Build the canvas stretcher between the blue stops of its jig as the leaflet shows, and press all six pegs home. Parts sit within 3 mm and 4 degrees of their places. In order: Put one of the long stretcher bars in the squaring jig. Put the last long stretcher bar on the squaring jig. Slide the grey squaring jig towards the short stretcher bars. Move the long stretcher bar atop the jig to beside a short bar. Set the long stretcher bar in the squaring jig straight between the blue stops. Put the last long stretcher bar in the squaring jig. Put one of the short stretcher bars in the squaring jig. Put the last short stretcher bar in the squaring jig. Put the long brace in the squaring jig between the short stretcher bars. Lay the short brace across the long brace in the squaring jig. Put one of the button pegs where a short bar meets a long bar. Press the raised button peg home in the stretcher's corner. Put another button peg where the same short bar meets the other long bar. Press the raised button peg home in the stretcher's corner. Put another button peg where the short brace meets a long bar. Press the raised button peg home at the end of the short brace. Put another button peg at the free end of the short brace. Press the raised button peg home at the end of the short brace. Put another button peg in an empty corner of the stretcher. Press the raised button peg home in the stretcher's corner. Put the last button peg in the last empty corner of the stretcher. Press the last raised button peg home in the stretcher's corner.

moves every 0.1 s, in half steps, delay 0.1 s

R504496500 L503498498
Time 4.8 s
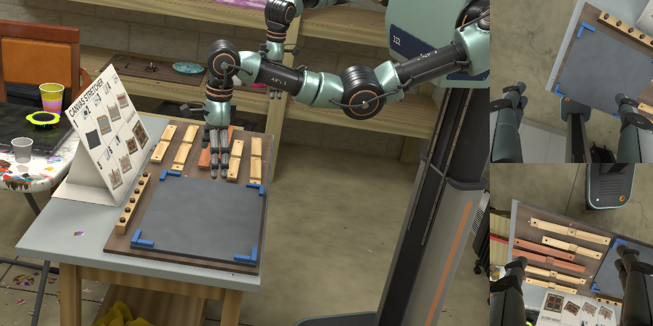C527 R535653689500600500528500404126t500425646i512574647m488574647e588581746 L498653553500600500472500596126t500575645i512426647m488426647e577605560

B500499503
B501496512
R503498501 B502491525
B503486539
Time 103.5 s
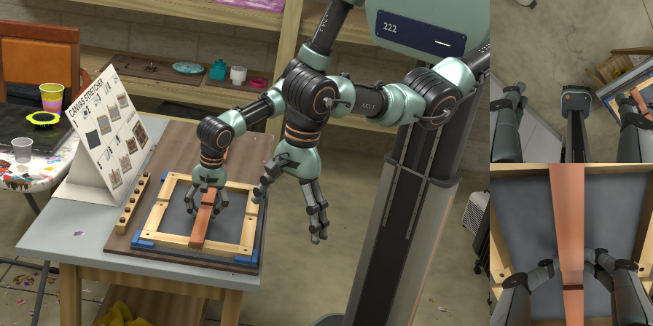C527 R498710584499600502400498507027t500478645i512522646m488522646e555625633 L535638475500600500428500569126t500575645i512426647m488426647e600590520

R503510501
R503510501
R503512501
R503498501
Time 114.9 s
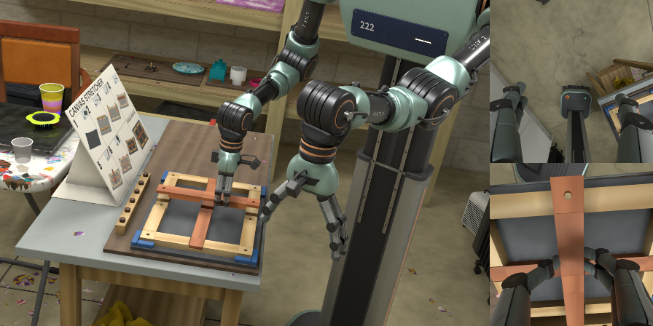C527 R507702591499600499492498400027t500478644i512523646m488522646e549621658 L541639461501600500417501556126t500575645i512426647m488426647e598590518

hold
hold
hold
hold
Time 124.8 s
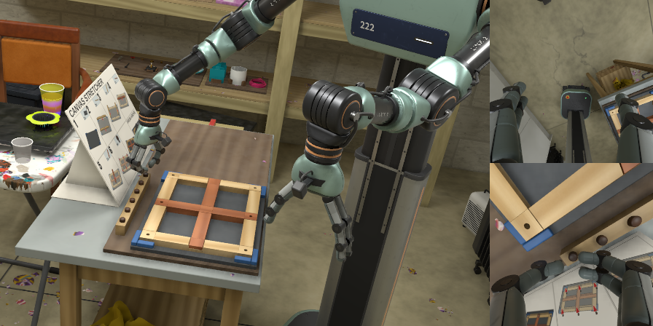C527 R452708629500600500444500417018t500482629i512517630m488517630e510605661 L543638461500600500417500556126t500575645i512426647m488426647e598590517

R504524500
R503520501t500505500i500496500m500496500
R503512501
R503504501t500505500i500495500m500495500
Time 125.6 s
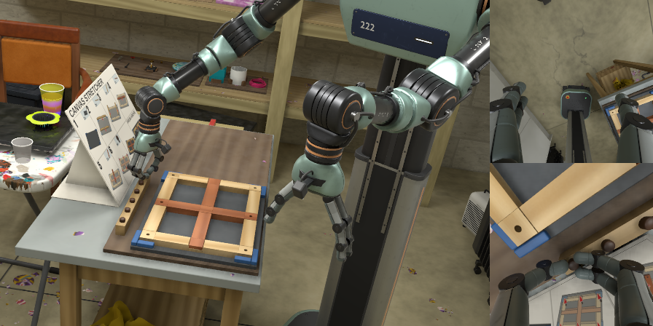C527 R452713629500600500444500417006t500488629i512510630m488512631e510607657 L543638461500600500417500556126t500575645i512426647m488426647e598590517

Rt500500499i500499499m500498499
Rt500502498i500498498m500497498
Rt500504497i500497498m500496498
R504498502t500504498
R504490502
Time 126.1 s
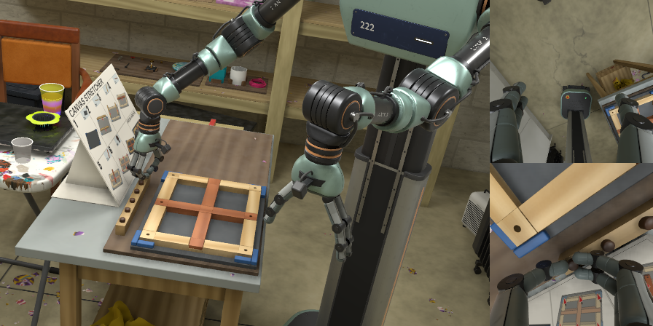C527 R452713629500600500444500417005t500488628i512510630m488511630e510607657 L543638461500600500417500556126t500575645i512426647m488426647e598590517

R504482502
R503472501i500496499m500495498
R506464501i500497499
R519454507t500502499m500496498
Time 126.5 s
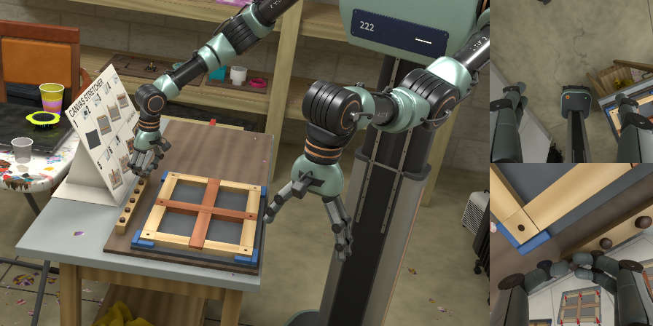C527 R452709629500600500444500417004t500489628i512509630m488511631e510605661 L543638461500600500417500556126t500575645i512426647m488426647e598590517

R535448514i500498499
R564462519
R586484524t500503499i500497499
R582502522498500501500m500496498
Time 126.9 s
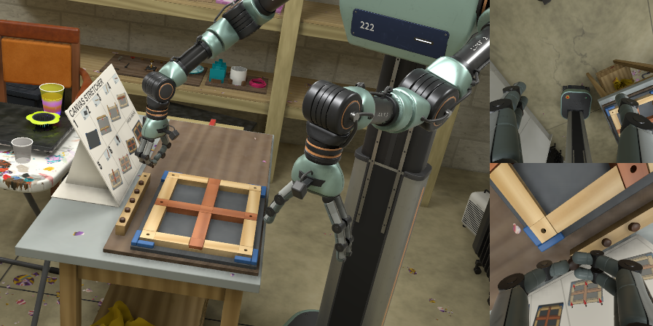C527 R461701632500600500444500417004t500489628i512509630m488511631e511594675 L543638461500600500417500556126t500575645i512426647m488426647e598590517

R560510517i500497498m500495497
R531516509t500502500i500498499m500496498
R511516503
R502512499
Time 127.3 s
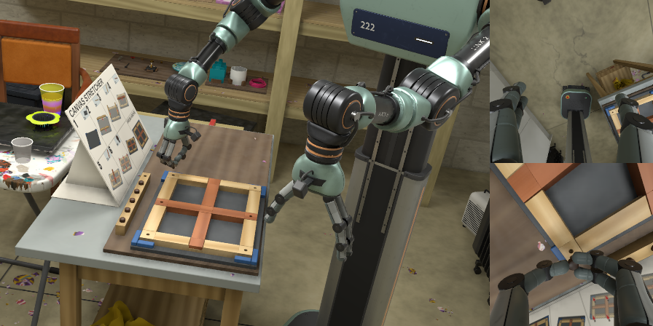C527 R471704635499600499444499417004t500488629i512509630m488511631e515594678 L543638461500600500417500556126t500575645i512426647m488426647e598590517

R503506501t500502499
hold
hold
R503498501
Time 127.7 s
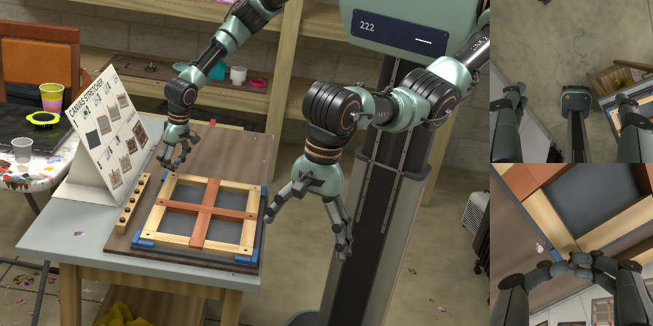C527 R471706635499600499444499417004t500488629i512509630m488511631e515595678 L543638461500600500417500556126t500575645i512426647m488426647e598590517

R501504502
R502508503
R504510502502498499500
R504508502
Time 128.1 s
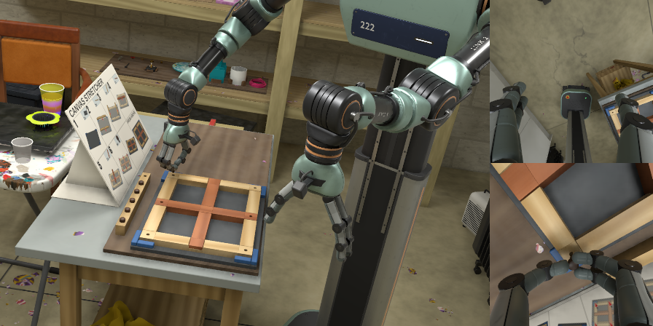C527 R471707635500600499444499417004t500488629i512509630m488511631e516597677 L543638461500600500417500556126t500575645i512426647m488426647e598590517

R503508501500500500500
R503508501
R503508501
R502508503
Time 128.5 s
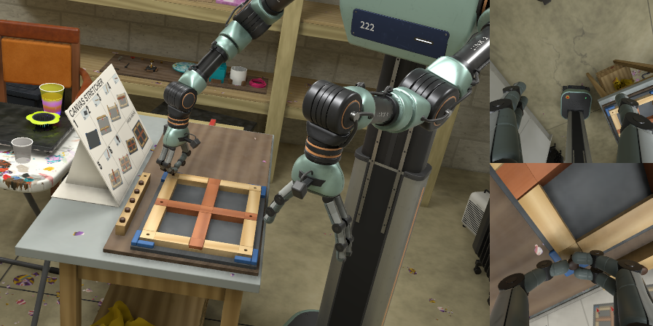C527 R471709635500600500444500417004t500488629i512509630m488511631e517599675 L543638461500600500417500556126t500575645i512426647m488426647e598590517

R502506503
R502506503
R504496502t500503499i500497499
Rm500496498
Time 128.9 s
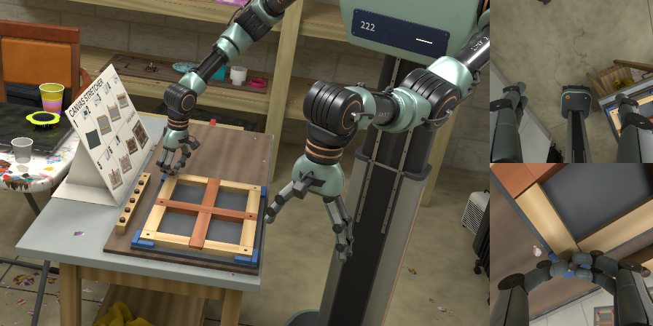C527 R471710635500600500444500417004t500488629i512509630m488511630e518600675 L543638461500600500417500556126t500575645i512426647m488426647e598590517

Ri500497498m500495497
Rt500504499i500496498
hold
hold
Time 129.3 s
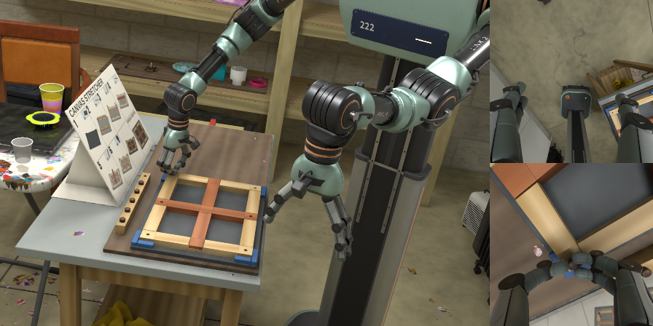C527 R471710636500600500444500417004t500489629i512509630m488511631e518600675 L543638461500600500417500556126t500575645i512426647m488426647e598590517

R501496502t500502499i500498499m500497498
R501494502t500500499i500500499m500499500
Rt500498500i500501500m500502500
Rt500497500i500503500m500503500
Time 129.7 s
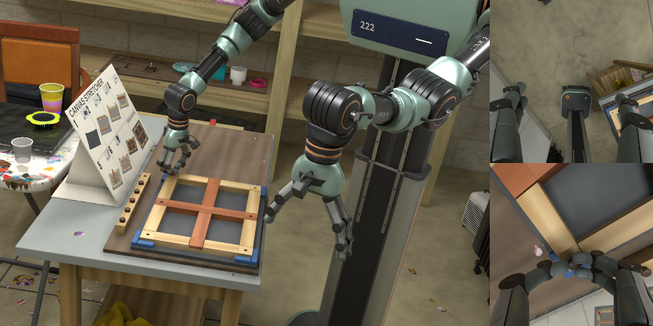C527 R471710636500600500444500417005t500488629i512510631m488511631e517599675 L543638461500600500417500556126t500575645i512426647m488426647e598590517

Rt500496500i500504500m500504500
R503494501t500495500i500507500m500506500
R503482501t500496500
R502470499m500503499
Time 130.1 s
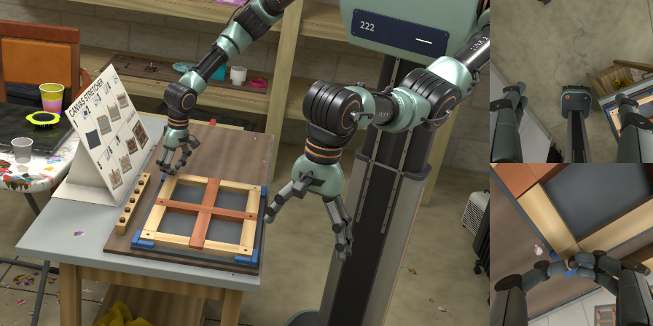C527 R471709636500600500444500417015t500483629i512515631m488516631e517598676 L543638461500600500417500556126t500575645i512426647m488426647e598590517

R500476496
R496490490
R492498484
R490500480
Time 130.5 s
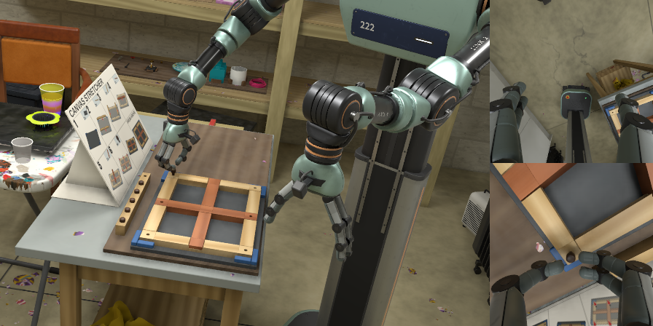C527 R470705634500600500444500417018t500482629i512517631m488518630e515597676 L543638461500600500417500556126t500575645i512426647m488426647e598590517

R493506485
R500512496
R504516502
R505516504
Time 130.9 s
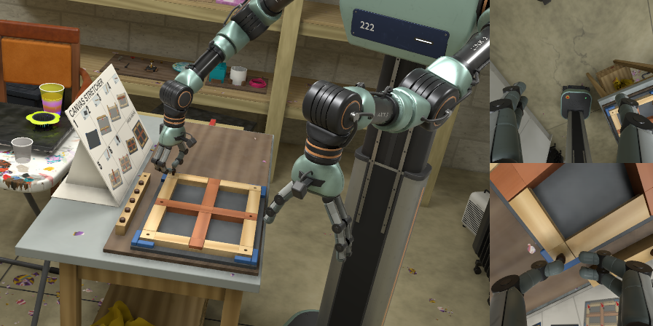C527 R469708632500600500444500417018t500482629i512517631m488518630e516600673 L543638461500600500417500556126t500575645i512426647m488426647e598590517

R505516504
R506520506t500499501
R505524504t500498503
R503528505t500497504
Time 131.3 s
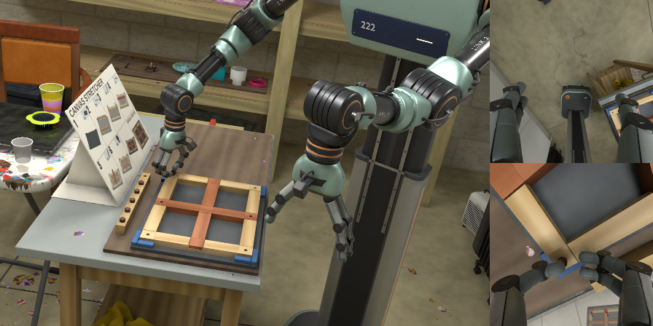C527 R470710633500600500444500417016t500484626i512517631m488518630e518603671 L543638461500600500417500556126t500575645i512426647m488426647e598590517

R502522503t500496506
Rt500494507
Rt500493509
Rt500492510
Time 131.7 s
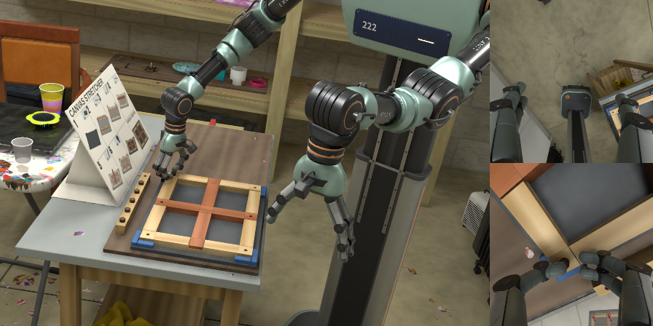C527 R470712633500600501444501417015t500485624i512517631m488518630e518604671 L543638461500600500417500556126t500575645i512426647m488426647e598590517

R501512502t500491511
R502498503t500490512
R502480503t500489511
R503466505t500490509
R499456503t500492505
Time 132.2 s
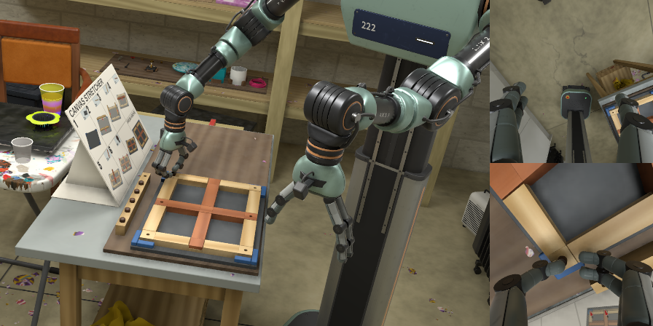C527 R469709633500600500444500417022t500478634i512517631m488518630e516600674 L543638461500600500417500556126t500575645i512426647m488426647e598590517

R482458483t500502498
R460468459t500506494
R436484439t500507494
R425496434t500504496
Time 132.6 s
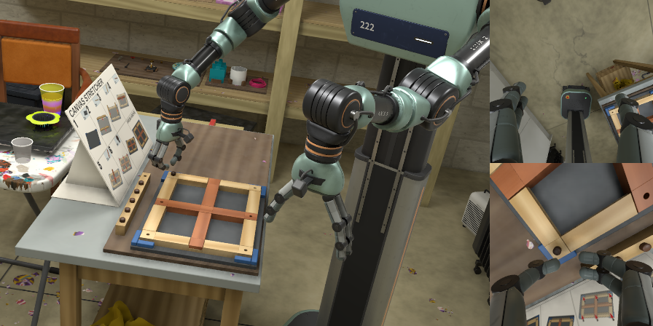C527 R463702628500600500444500417022t500479632i512517631m488518630e512600670 L543638462500600500417500556126t500575645i512426647m488426647e598590517

R437508441
R456514459
R479516482
R495512496
